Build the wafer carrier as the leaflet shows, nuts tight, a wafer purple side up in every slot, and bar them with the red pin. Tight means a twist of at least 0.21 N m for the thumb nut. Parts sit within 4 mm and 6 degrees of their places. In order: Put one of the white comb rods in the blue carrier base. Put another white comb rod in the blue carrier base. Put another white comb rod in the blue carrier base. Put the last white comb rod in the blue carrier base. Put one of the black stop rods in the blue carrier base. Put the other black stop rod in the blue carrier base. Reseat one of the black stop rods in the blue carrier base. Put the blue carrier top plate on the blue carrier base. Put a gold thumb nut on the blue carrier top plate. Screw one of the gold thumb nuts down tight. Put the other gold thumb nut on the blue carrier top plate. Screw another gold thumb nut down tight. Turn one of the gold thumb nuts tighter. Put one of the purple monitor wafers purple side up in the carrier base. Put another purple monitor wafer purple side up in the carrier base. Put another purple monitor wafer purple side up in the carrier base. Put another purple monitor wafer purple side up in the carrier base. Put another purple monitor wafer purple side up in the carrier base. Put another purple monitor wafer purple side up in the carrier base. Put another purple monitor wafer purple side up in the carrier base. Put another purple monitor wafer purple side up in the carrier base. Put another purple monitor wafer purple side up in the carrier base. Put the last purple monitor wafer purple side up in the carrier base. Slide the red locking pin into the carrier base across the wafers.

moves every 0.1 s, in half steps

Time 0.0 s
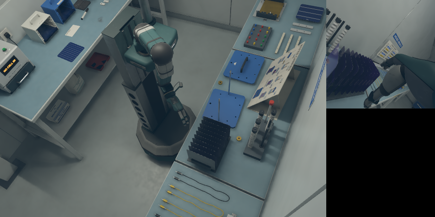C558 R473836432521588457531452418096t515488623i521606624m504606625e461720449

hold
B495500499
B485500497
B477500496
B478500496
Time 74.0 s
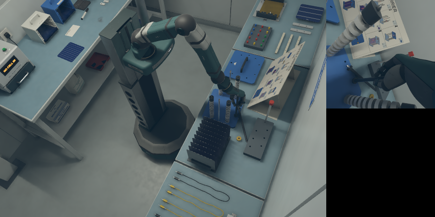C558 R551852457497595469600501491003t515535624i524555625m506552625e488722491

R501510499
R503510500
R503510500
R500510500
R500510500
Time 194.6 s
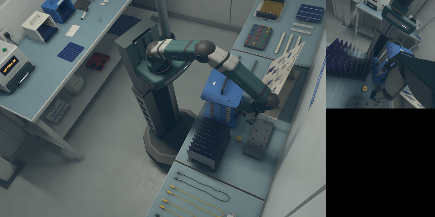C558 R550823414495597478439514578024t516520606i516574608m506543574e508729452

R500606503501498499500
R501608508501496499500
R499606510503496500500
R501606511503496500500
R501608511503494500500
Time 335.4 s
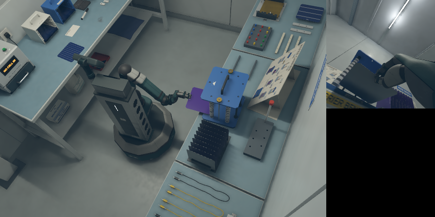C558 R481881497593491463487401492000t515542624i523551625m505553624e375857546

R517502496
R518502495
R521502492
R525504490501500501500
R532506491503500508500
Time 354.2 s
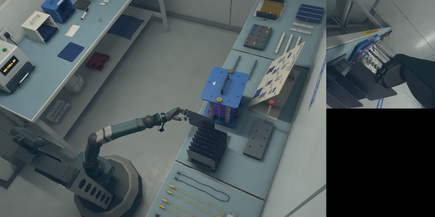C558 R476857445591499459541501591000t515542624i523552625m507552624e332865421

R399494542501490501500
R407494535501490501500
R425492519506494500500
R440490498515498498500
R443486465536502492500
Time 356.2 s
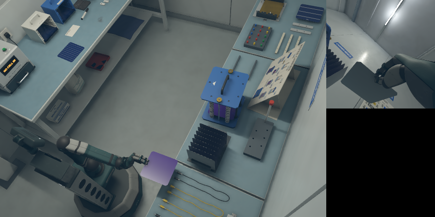C558 R414866379592495462500401513000t515542624i524552625m505552624e289858415

R468512418515510495500
R478506443510508498500
R488502468
R495502485
hold
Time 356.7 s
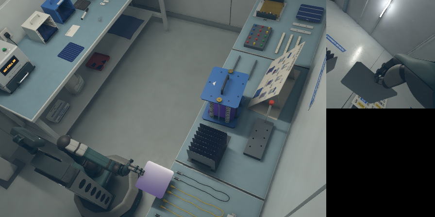C558 R409868367590496457498400505000t515542624i524552625m505552624e289858416

hold
hold
hold
hold
R500500497
hold
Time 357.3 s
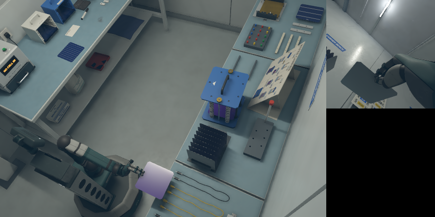C558 R409868366590496457498400505000t515542624i524552625m505552624e289858416

Rt502520492
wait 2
B501500500
B506500500
B514500500
B522500500
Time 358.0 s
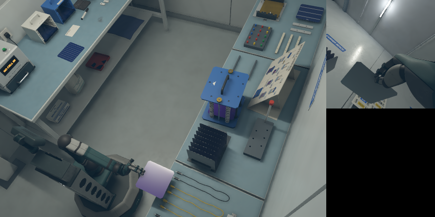C558 R410868369590496457498400505000t514542624i524552625m505552624e291858419

B529500500
B537500500
B544500500
B550500500
B554500500
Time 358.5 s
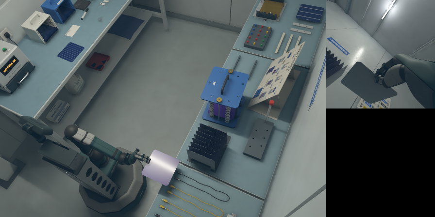C558 R419868387590496457498400505000t514542624i524552625m505552624e299858437

B560500500
B565500500
B569500500
B571500500
B573500499
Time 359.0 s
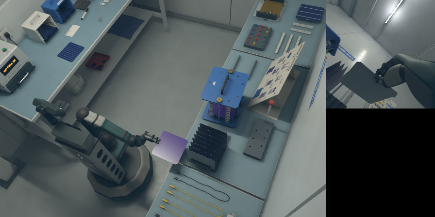C558 R433868417590496457498400505000t514542624i524552625m505552624e313858467

B575500499
B576500500
B576500500
B574500500
B572500500
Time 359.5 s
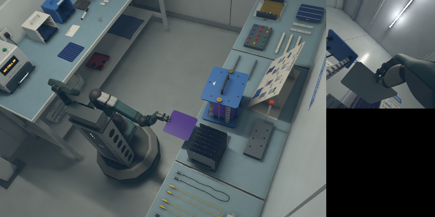C558 R449868452590496457498400505000t514542624i524552625m505552624e329858502

B570500500
B567500500
B564500500
B559500500
B553500500
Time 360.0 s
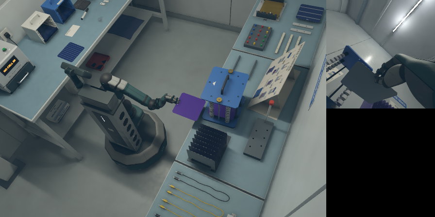C558 R464868483590496457498400505000t514542624i524552625m505552624e344858533

B546500500
B540500500
B534500500
B527500500
B519500500
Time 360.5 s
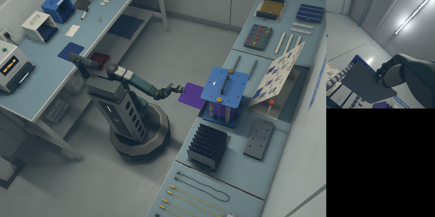C558 R472868501590496457498400505000t514542624i524552625m505552624e352858551

B511500500
hold
hold
hold
hold
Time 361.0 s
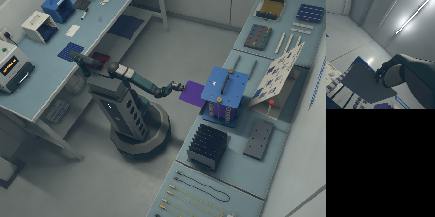C558 R473868504590496457498400505000t514542624i524552625m505552624e353858554

R504506498
R507512495501498499500
R516524491504496496500
R522532487507494495500
R533534484507494495500
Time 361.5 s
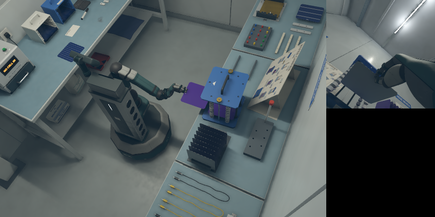C558 R476873502591495459495400502000t514542624i524552625m505552624e360857551

R533524484
R529514485501498499500
R518504492t501520491i497489496
R510500495
hold
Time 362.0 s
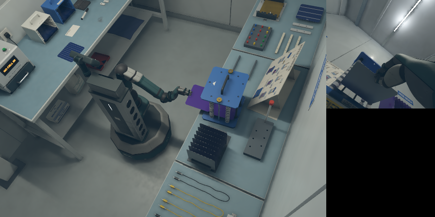C558 R482876499592494460494400500000t514542624i524552626m505552624e368857547

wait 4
R500500503
hold
hold
hold
R499500499501498499500
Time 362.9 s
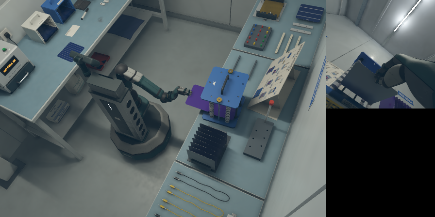C558 R482876500592494460494400500000t514542624i524551626m505552624e368857547

R500498497503498497500
R501498499503498497500
hold
R500500500501498499500
hold
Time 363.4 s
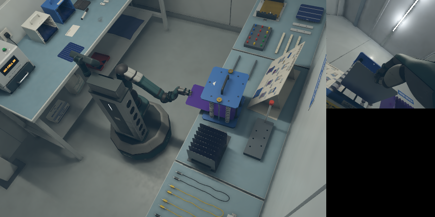C558 R482876500592493461492400499000t514542624i524551626m505552624e369857547

hold
R504502498
R511504496
R517504493
R518502492
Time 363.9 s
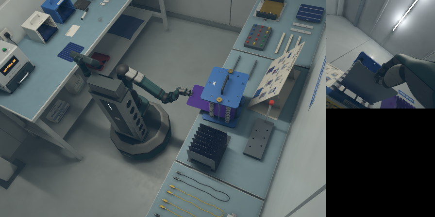C558 R484876499592493462492400498000t514542624i524551626m505552624e371858546

R521502492
R525502490499500501500
R530506487500500506500
R535510485503500508500
R539510483505500510500
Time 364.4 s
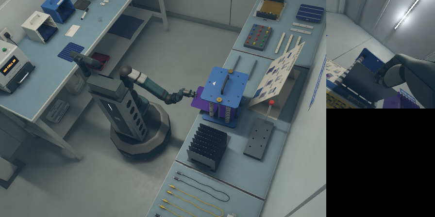C558 R491878496592496462495400497000t514542624i524551626m505553624e376859544

R543510482506498511500
R546506482506498511500
R544504483505500512500
R539502483505500512500
R535502485504500511500
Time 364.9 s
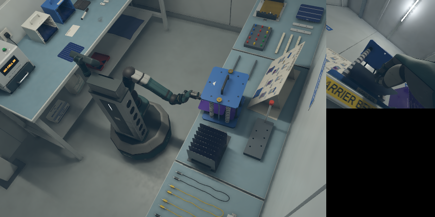C558 R503879491592507462505400492000t514542624i524551626m505552624e382860541

R530500487503500508500
R526500488503500508500
R519500490t502521491i496489495
R514500491502500504500
R511498491
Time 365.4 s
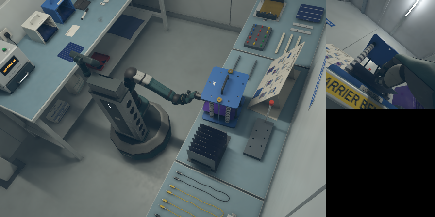C558 R509880488592513462510401490000t514542624i522551625m505552624e385861540

R511498491
R509498492
R508500494
R505500494
R505500494500502500500
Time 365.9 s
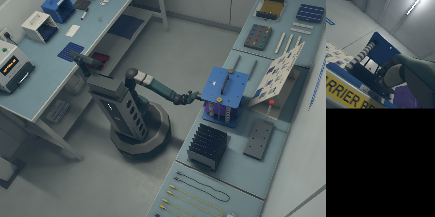C558 R511879486592514462511401489000t513542624i522551625m505552624e386862539

hold
R504500496
Rm501492496
R503500497
R501500499500500500500
hold
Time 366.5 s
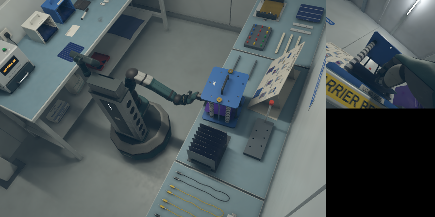C558 R511879486591514462510401490000t514541624i522551625m507552624e386862539

hold
R501500499
R500500500
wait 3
R501500499t503520491i499490496m499493497
R503500497499502501500t501510496i500495498m499497498
R503500497496502502500t500499500i499500500m500501500
R503500497495502503500t500498500i499502500m500502500
R504500498495502503500t500496500i500504500m501504500
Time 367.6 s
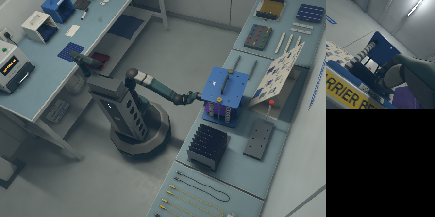C558 R511879486591514460512401492000t514539624i522553626m507554624e386862539

R503500500495502503500t500495500i500509500m500506500
R499500501496502502500t501495500i501507500
R489500504t501497500i501504500m500503501
R482500508i501500500m500501501
R478494510
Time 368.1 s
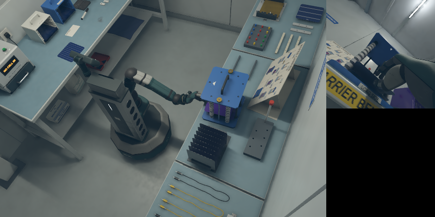C558 R509879487590514459513401494011t515534624i524560625m507560625e385861540

R482490508
R489490504
hold
hold
R493500505
R486500509
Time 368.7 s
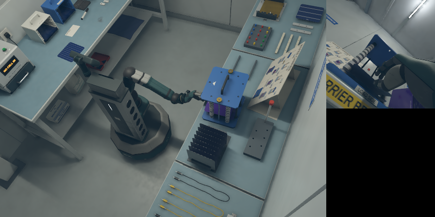C558 R507878488590514459513401494010t515534624i524560625m507560625e382860541

R490496520500498500500
R502494531500494500500
R514496542500492500500
R517494544500492500500
R515494537500492500500
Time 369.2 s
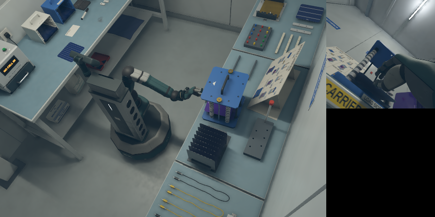C558 R508877496592514463513401495010t515534624i524560625m507560625e380860543

R512496526
R508500515
hold
R500500503500500500500
hold
hold
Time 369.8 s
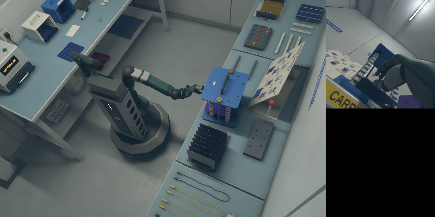C558 R509876500593514465513401495010t515534624i524560625m507560625e380860543

hold
R501498499
R505498497
R508500497
R510500495
R510500495
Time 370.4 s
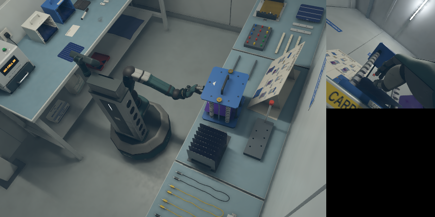C558 R511876499593514465513401495010t515534624i524560625m507560625e382860543

R510500495
R510500495
R510500495
R510500495
R510500495
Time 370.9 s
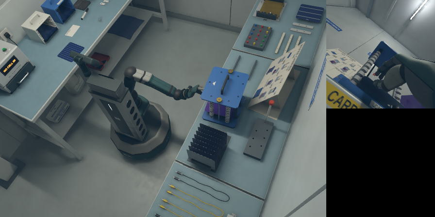C558 R513876498593514465513401495010t515534624i524560625m507560625e384861542

R510500495
R510500495
R510498495
R510500495
R510500495
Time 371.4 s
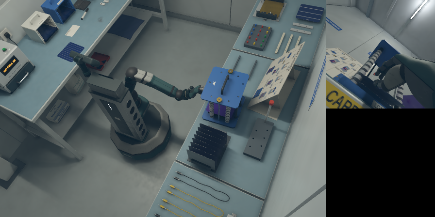C558 R516876496593514465513401495010t515534624i524560625m507560625e386861541

R510500495
R508498497
R508500497
R505500497
hold
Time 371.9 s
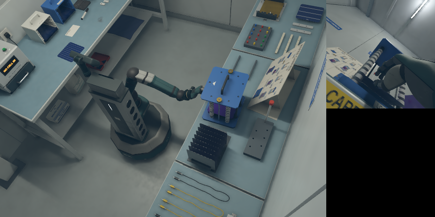C558 R518876495593514465513401495010t515534624i524560625m507560625e388862540

hold
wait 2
R495500503
R486500504500500500500
R480500493500502500500
R479500476500504500500
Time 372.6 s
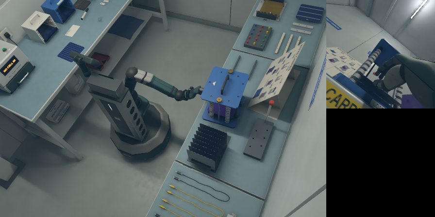C558 R515876495592514464513401495010t515534624i524560625m507560625e386861541

R481500464500508500500
R482500460500508500500
R485500465500506500500
R489500477500504500500
R495500488
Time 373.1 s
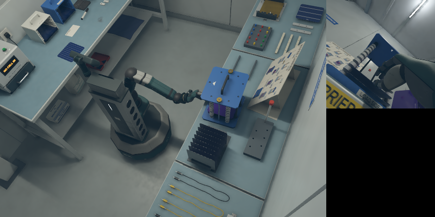C558 R511876487590514459513401494010t515534624i524560625m507560625e385861540

hold
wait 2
R501500499
R504500498500500500500
R505500497
R507500495
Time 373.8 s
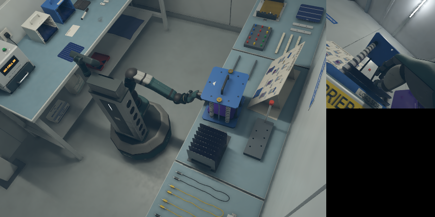C558 R512876486590514459513401494010t515534624i524560625m507560625e386861539

R507500495
R508500497
R505500497
hold
hold
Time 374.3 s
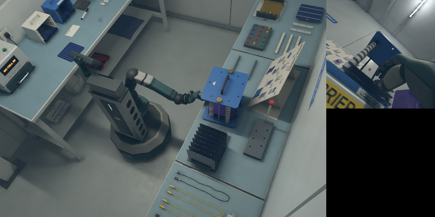C558 R513876485590514459513401494010t515534624i524560625m507560625e387862539

hold
R488500505m500499500
R475500513
R467498519499500501500
R469498526496500504500
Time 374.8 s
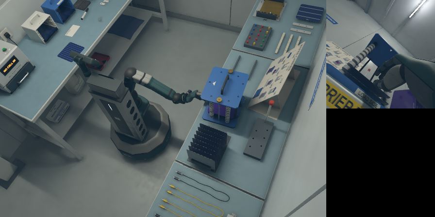C558 R509876487590514459513401494010t515534624i524560625m507559625e383861540

R488496543488500511500
R515494564480500517500
R536494583470498524500
R544492595465498528500
R549492602462496528500
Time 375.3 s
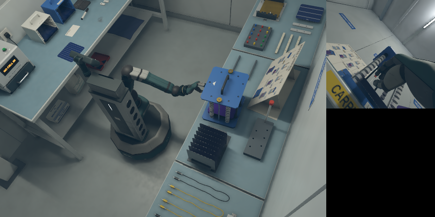C558 R513875504587520455529405514010t515534624i524560625m507559625e379859545

R550492606461496526500
R550492606459494525500
R550494606456494525500
R552494607455492524500
R550494606455492521500
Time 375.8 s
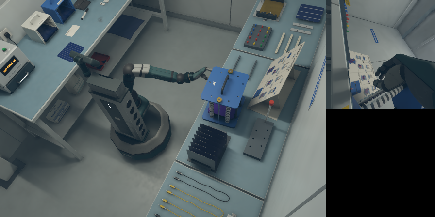C558 R526873529584522450548426548010t515534624i524560625m507559625e382860548

R550496606454490518500
R549496608453490517500
R549496608450490514500
R548494606451488513500
R548496606450488512500
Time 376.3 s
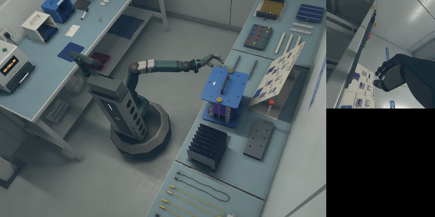C558 R539872554585513450551461576010t515534624i524560625m507559625e392863552

R547496603451488510500
R549498599452488509500
R542496591456488507500
R531498570469490505500
R521498545482494503500
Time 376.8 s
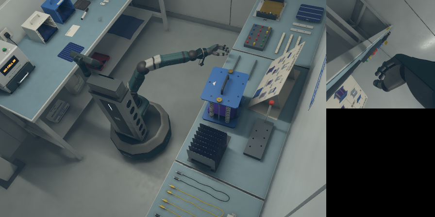C558 R550871577589502455545497589010t515534624i524560625m507559625e404869558

R511498523
hold
hold
hold
hold
R500500500500500500500 B496500500
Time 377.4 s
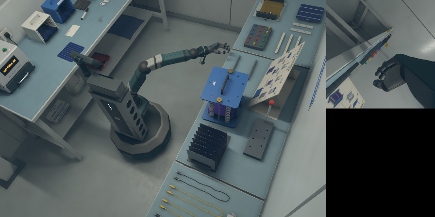C558 R552870580590500456544500590010t515534624i524560625m507559625e406870559

B490500500
B482500500
B475500500
B467500500
B461500500
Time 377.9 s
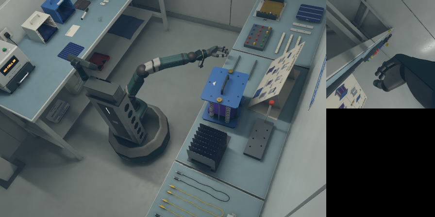C558 R548870570590500456544500590010t515534624i524560625m507559625e401870550

B454500499
B448500499
B443500500
B438500500
B434500500
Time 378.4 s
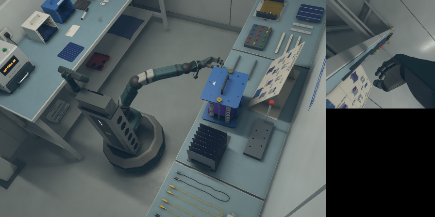C558 R536870546590500456544500590010t515534624i524560625m507559625e390870525

B430500499
B428500499
B426500499
B424500500
B423500500
